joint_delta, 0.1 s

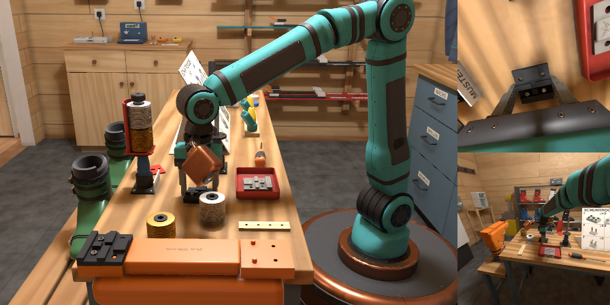R joints 46 6 108 0 66 -61, 503 -453 818, 0 0 -100, -27 96 0, 67. Camera 1338 -55 1292, -87 -33 -37, -36 93 1

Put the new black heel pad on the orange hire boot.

R501499495501508499490
